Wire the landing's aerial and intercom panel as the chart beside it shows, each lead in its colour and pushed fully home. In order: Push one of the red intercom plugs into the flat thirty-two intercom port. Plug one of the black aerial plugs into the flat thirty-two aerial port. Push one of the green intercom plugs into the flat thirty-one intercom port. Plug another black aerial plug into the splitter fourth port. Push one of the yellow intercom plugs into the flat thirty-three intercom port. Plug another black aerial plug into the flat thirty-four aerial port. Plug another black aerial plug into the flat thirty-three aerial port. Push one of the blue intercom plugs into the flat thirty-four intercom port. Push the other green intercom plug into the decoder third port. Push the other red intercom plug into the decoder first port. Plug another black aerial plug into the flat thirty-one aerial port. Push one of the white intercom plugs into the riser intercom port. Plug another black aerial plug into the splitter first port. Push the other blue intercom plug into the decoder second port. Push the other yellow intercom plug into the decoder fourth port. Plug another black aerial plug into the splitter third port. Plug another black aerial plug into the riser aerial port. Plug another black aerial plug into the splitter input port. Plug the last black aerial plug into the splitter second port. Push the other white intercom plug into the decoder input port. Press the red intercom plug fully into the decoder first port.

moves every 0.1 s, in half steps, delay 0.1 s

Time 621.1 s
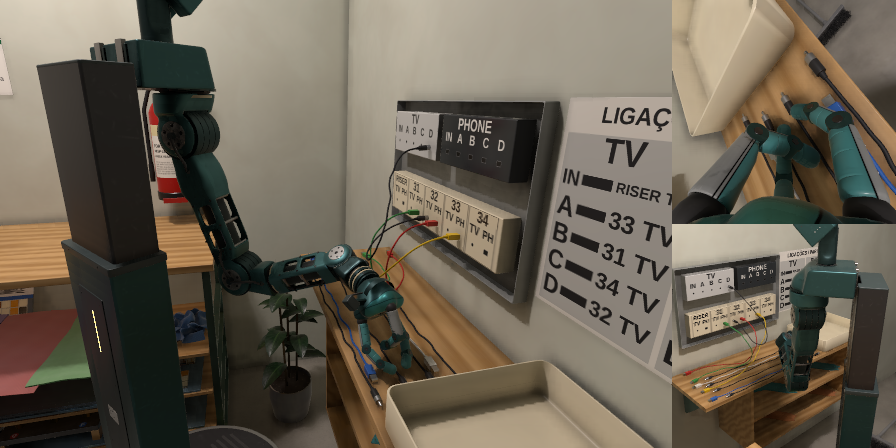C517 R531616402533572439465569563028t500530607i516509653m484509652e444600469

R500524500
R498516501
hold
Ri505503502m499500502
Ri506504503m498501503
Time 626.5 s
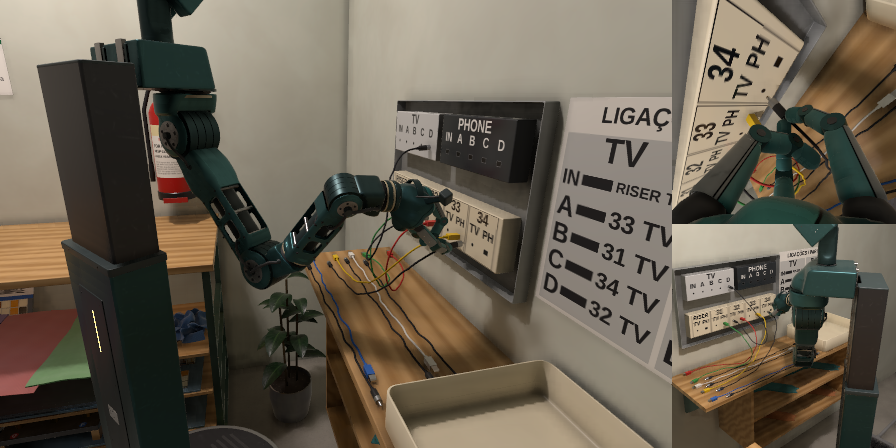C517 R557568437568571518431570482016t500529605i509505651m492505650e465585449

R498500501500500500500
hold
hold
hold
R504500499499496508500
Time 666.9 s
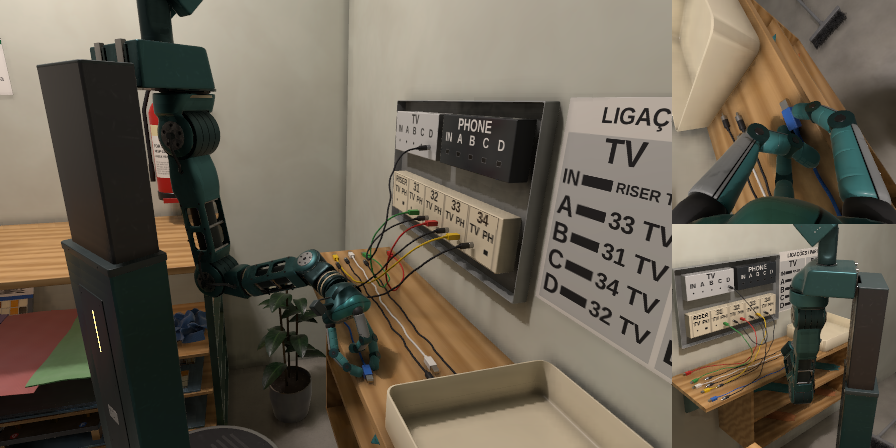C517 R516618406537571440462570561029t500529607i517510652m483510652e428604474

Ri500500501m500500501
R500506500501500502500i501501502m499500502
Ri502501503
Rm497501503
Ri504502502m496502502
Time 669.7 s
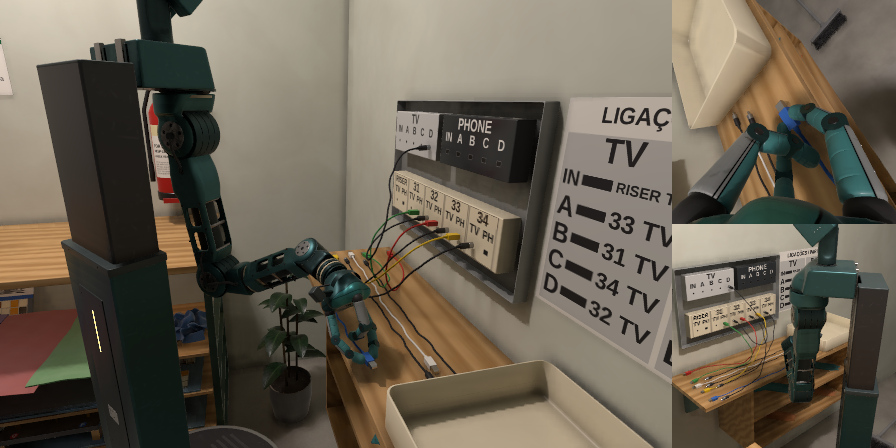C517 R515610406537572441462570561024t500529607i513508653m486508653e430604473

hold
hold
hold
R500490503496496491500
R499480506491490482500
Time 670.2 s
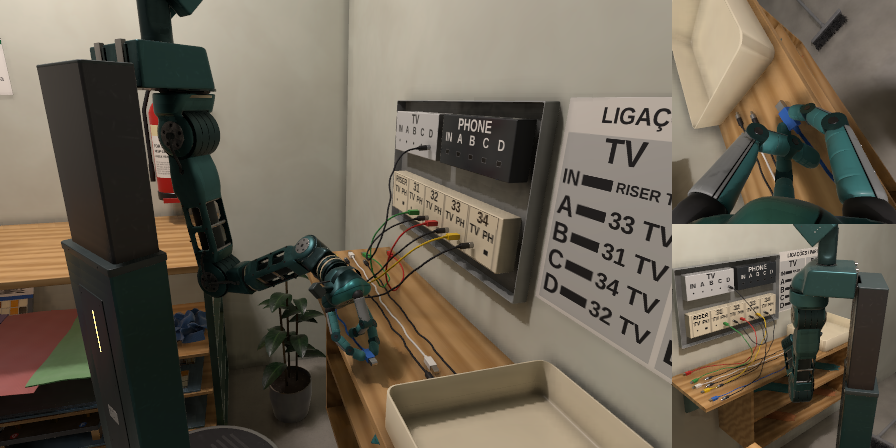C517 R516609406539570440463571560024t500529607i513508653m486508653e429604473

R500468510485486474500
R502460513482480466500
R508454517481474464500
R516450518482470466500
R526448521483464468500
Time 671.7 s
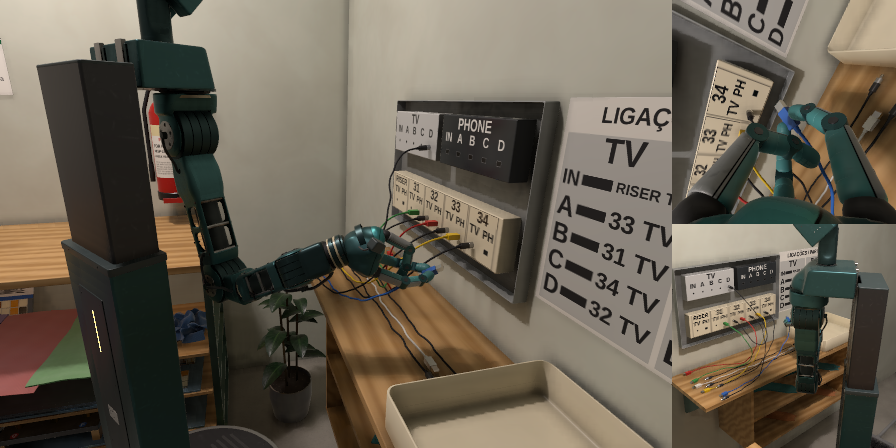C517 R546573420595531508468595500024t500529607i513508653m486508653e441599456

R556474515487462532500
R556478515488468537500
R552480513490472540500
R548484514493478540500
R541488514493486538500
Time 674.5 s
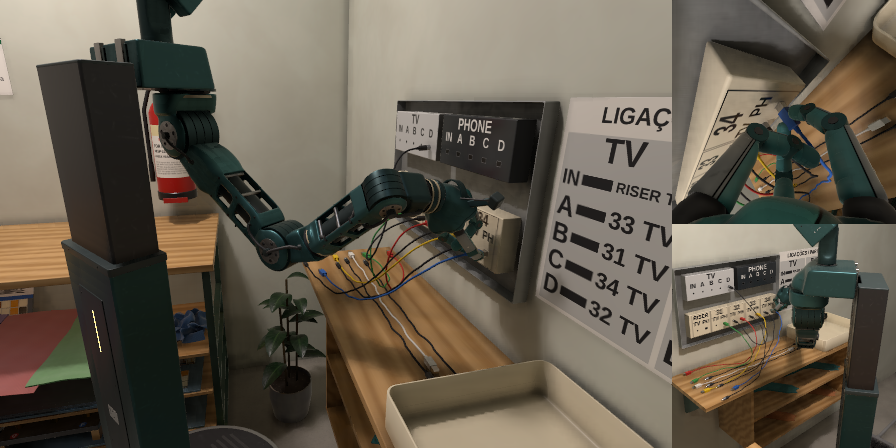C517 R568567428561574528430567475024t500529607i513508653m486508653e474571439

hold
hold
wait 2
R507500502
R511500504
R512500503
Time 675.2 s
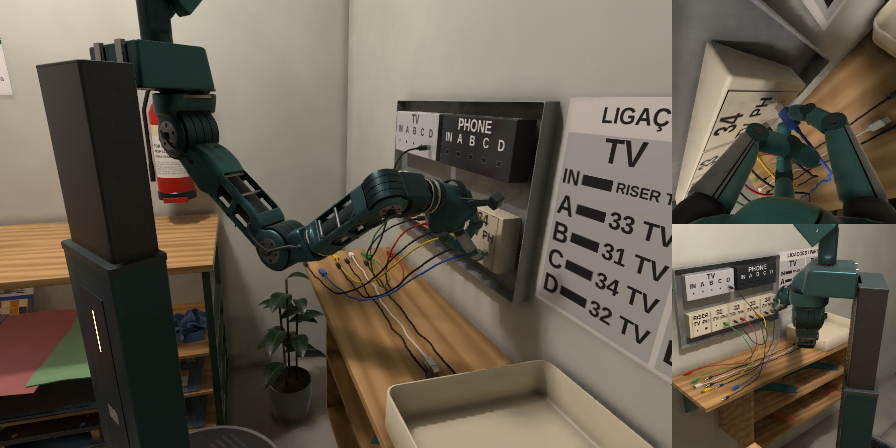C517 R569567428561574528430567475024t500529607i513508653m486508653e475571439

R511502504
hold
hold
hold
Ri508505500m494503500
Ri509505499m491505500
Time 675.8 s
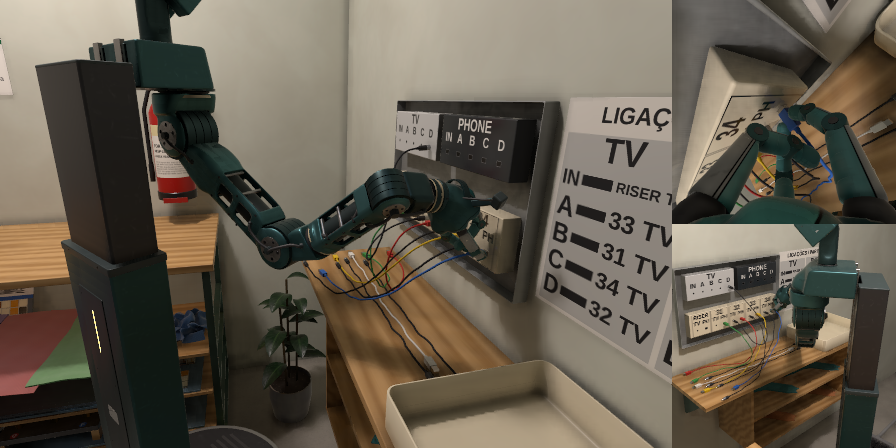C517 R569567428561574527430567475024t500529606i513508653m486508653e475570439

Ri509505499m489506500
Rm495503500
Ri500500501m501499500
R499498498i497499501
Rm504498499
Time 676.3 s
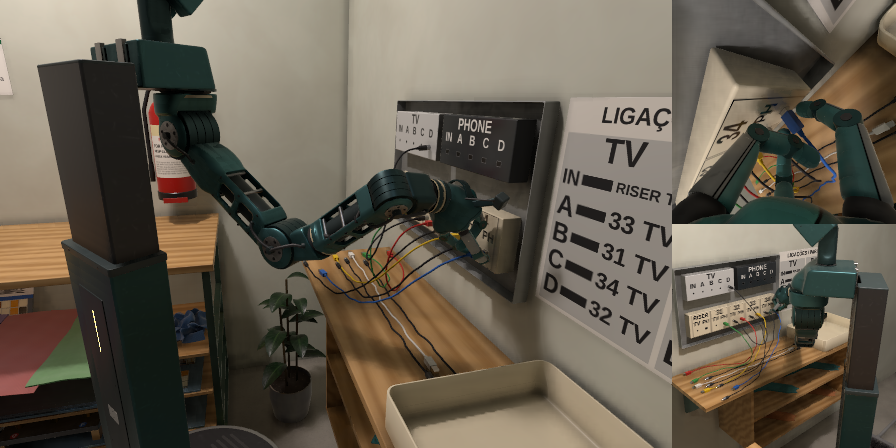C517 R570568429561574528430567475036t500529606i522512652m478512653e475570440

hold
hold
hold
hold
R497500500
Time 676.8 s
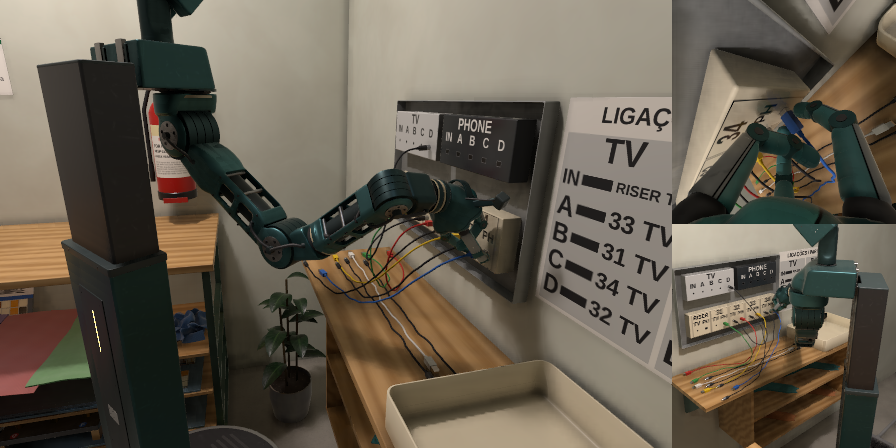C517 R570568429561574528430567475032t500529607i519511653m481511652e475570440

R487502500
R478506497
R472512496
R475516496
R486510498
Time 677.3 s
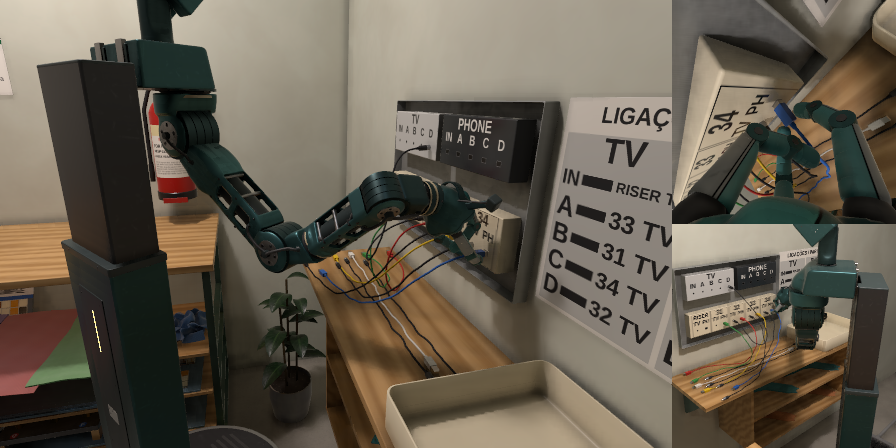C517 R566569428561574528430567475032t500529606i519511653m481511652e472574440

hold
R500500500
hold
Ri491495500m509495500
Ri482489490m518489490
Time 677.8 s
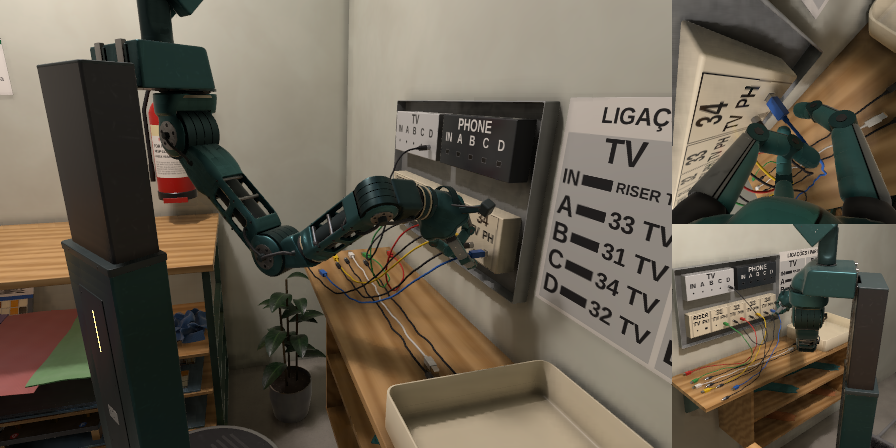C517 R565570428561574528430567475030t500529606i518510653m483510653e471574440

R500500500i482489489m518489489
Ri482490488m518490488
Ri483490487m517490487
hold
hold
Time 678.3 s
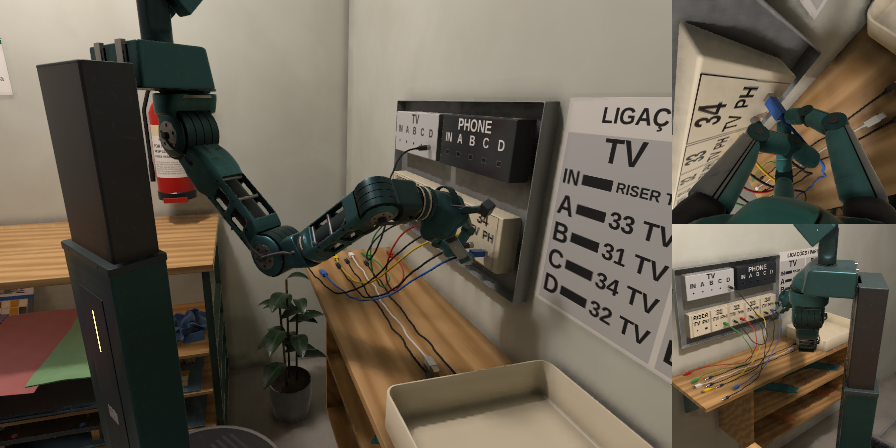C517 R565570427561574527430567475015t500529607i508505648m492504648e471574440

hold
Rt500500498
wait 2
R507502502
R512504503
R518502504
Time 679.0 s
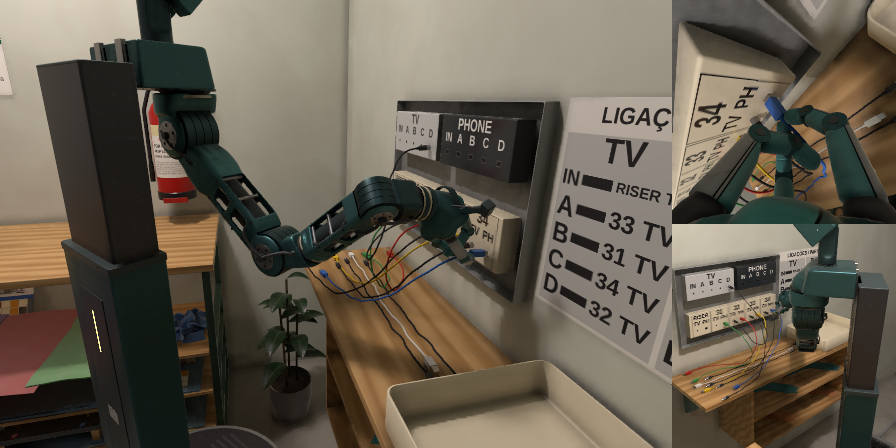C517 R565571427561574527430567475015t500529605i508505648m492504647e472574440

R522502506t500500502
R523504508
R523502508
R526502508
R527502510t500500498
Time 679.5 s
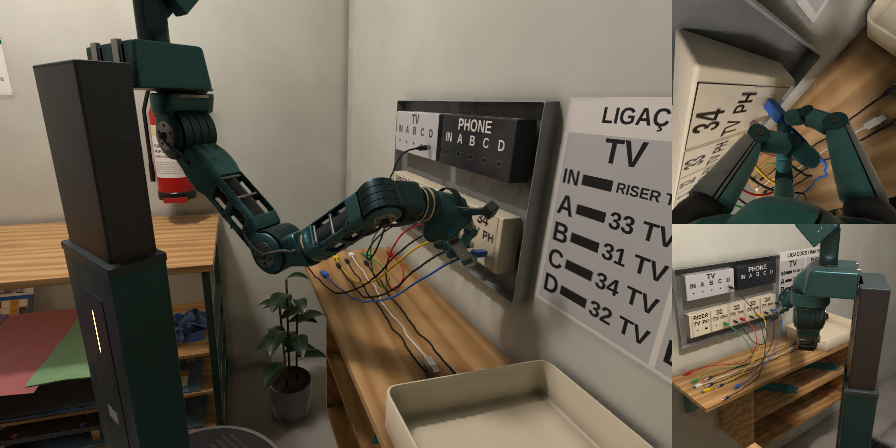C517 R566571427561575527430566475015t500529607i508505647m493504647e473573440

R528502511
hold
hold
hold
R528502517
R528504521
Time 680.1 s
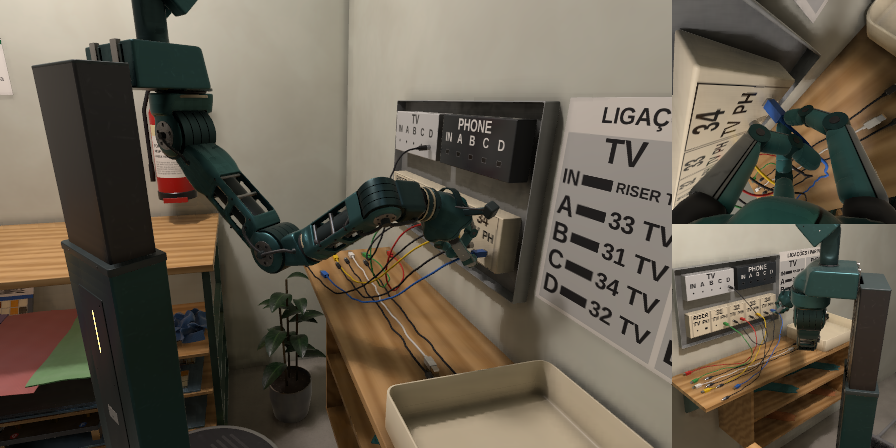C517 R566571427561575527429566475015t500529605i508505646m493504646e473573440

R528504521
hold
R523502518
hold
hold
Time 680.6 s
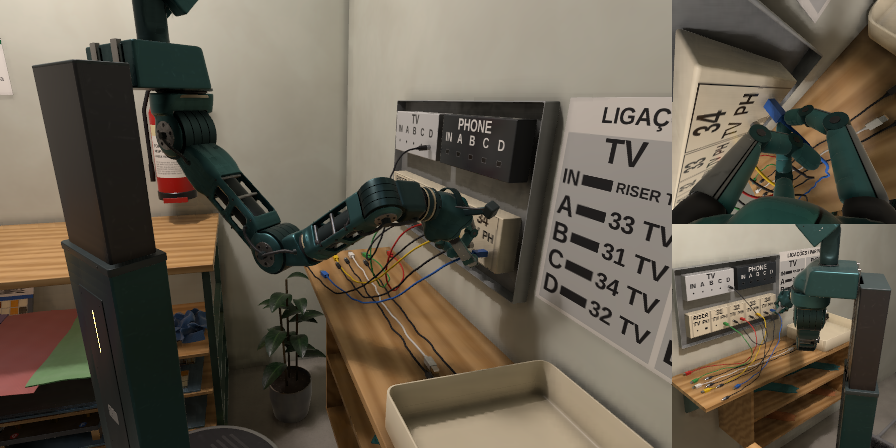C517 R567571428561575527429566475015t500529605i508505646m493504646e473573440

R522502516
R515500514
R508498511
R503498508
R501498504502498499500
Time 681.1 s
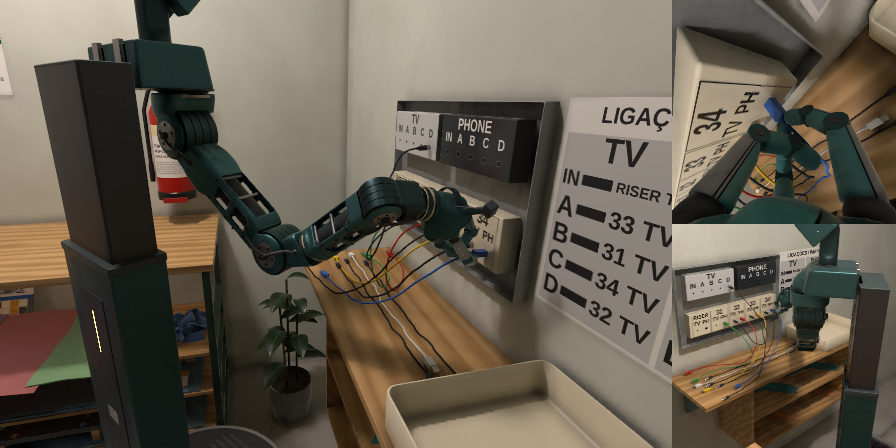C517 R566571428561575527430567475015t500529605i508505647m493504647e472574440

R501498504t500500502
R501498504
hold
Rt500500498
Ri500500498m500500499
Ri509505499m491505499
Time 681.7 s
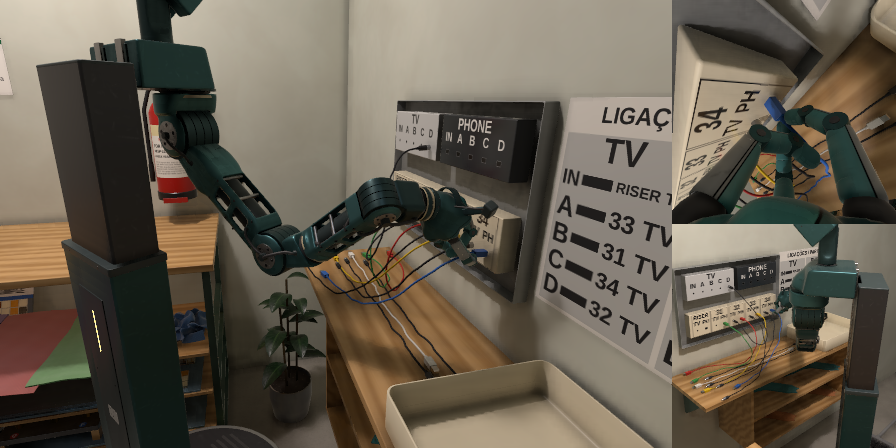C517 R566571428561574528430567475016t500529605i509505647m492504647e472574440

hold
Rt500500501i509505498m491505498
Ri508505502m492504503
Rt500500502i503502505m497502505
Ri496498503m502499503
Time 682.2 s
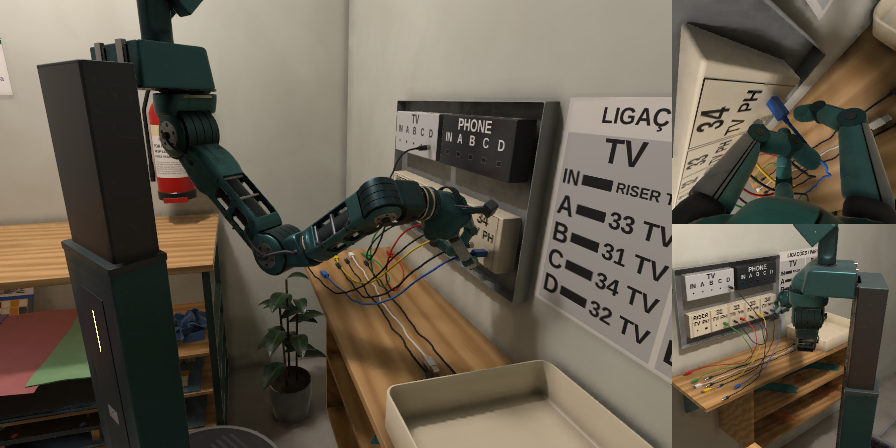C517 R566571428561574528430567475034t500529605i521512648m481511648e472574440

Ri495497503m503498503
Ri498499503m501499503
Ri500500503
hold
hold
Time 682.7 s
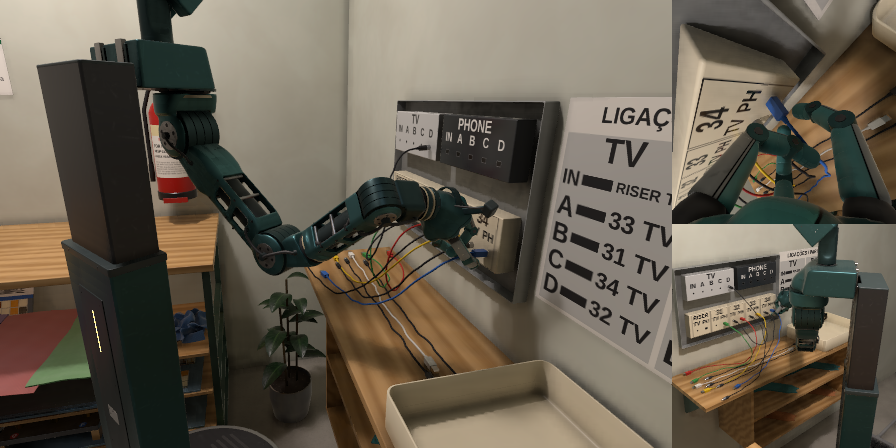C517 R566571428561574528430567475030t500530606i517510652m483510652e472574440

hold
hold
hold
hold
hold
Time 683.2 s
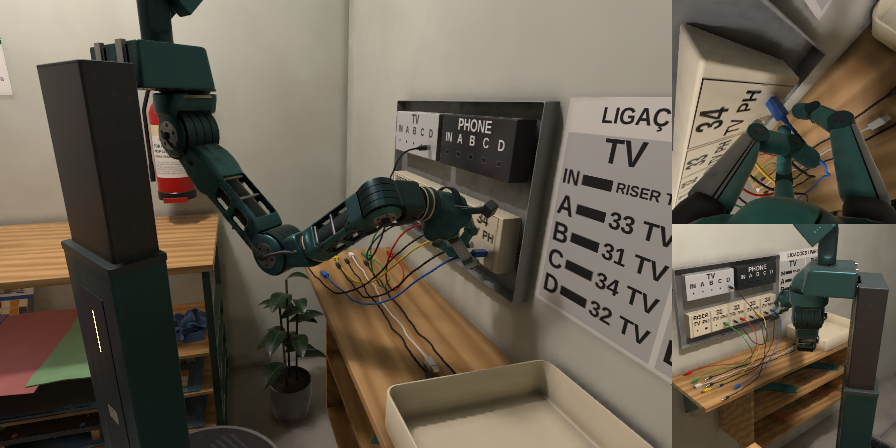C517 R566571428561574528430567475030t500530606i517510652m483510652e472574440

hold
hold
hold
hold
R475494494494498502500
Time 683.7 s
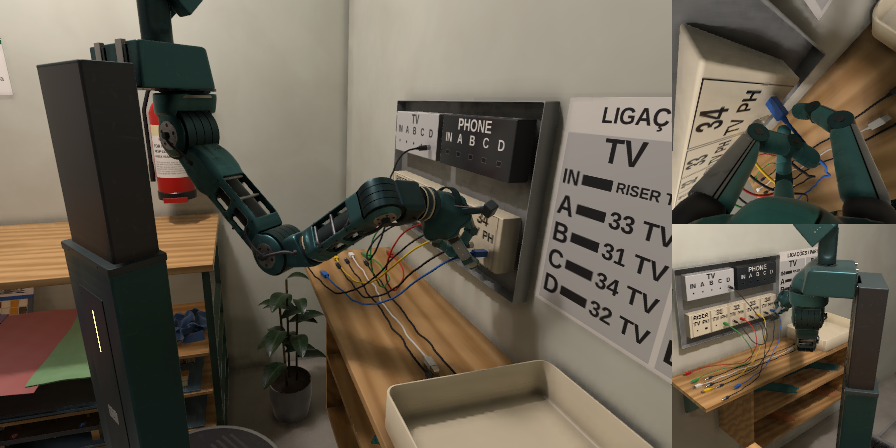C517 R566571428561574528430567475030t500529606i517510652m483510652e472574440

R449490488489496506500
R421490494484494509500
R406492511484492512500
R399500538484488515500
R402506563488486517500
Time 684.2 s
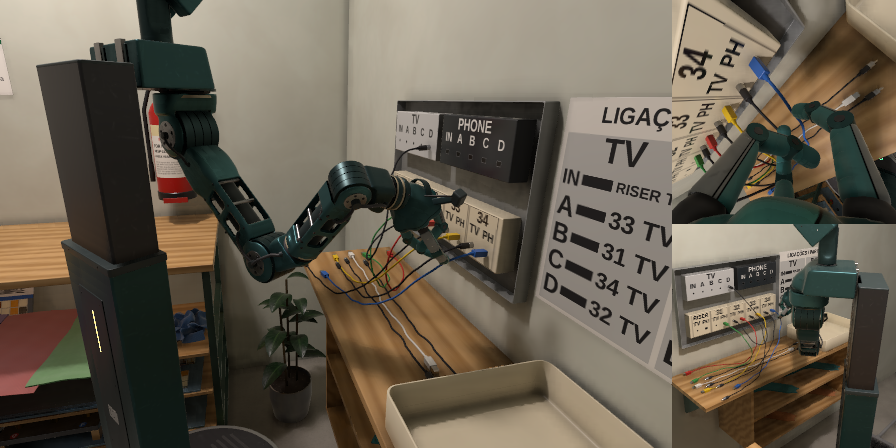C517 R546569430554582521427557463030t500529606i517510652m483510652e466579440

R408516577492484516500
R411522582496482515500
R415528584499480516500
R420530583501480514500
R425532586501476512500
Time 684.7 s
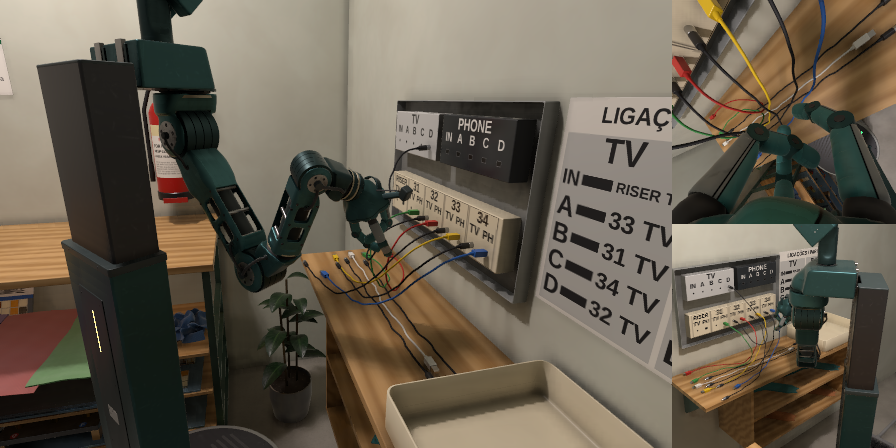C517 R523575451540588524427546449030t500530606i517510652m483510652e459588448

R431534592503470510500
R440536600504464509500
R448536604505462506500
R452536606506460505500
R452536606508458504500
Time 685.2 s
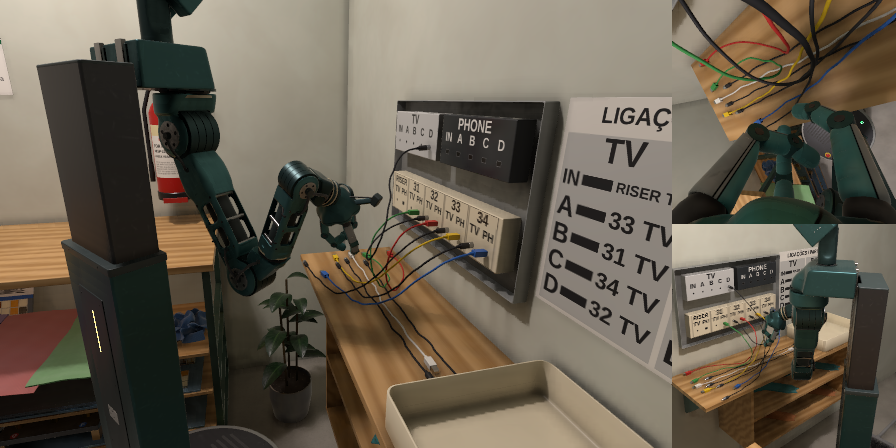C517 R507584477525590536443544431030t500529606i517510652m483510652e451596460

R451536604511456502500
R450536603513456500500
R448542601514456499500
R447548600517458500500
R446552595520460497500
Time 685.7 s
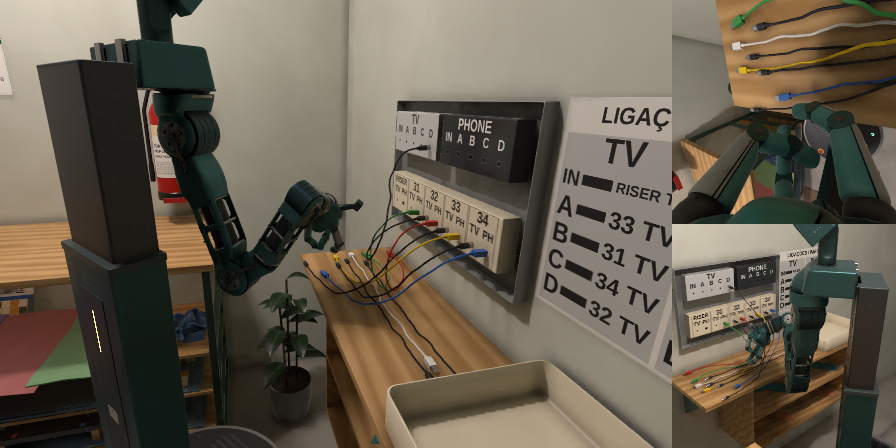C517 R493595505508585552473552419030t500529606i517510652m483510652e439602472

R444554589522462496500
R446560578522468493500
R454562565522476489500
R468554544519484488500
R482540526514492489500
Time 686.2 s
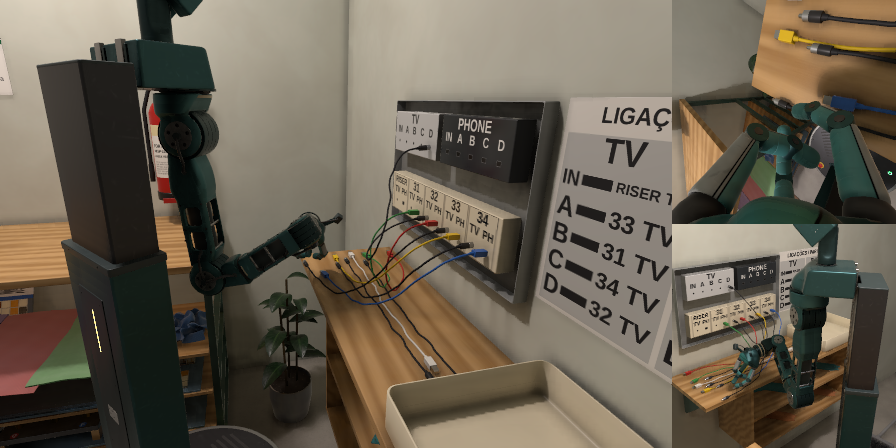C517 R480610524498574567498567426030t500530606i517510652m483510652e421605477

R493522510
hold
R500502500500500500500
hold
R500500500
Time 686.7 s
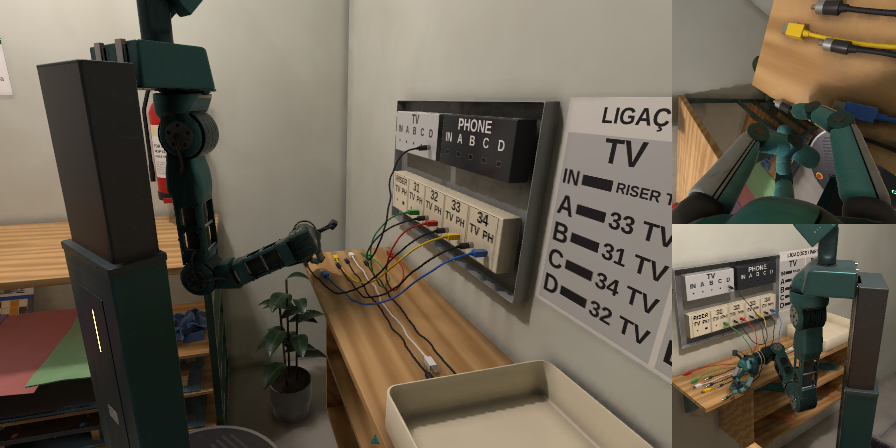C517 R479613525499572570501570428030t500530606i517510652m483510652e418605478

R501500502
R502506509500498500500
R503514518
R502522516
R499526508
R500528503
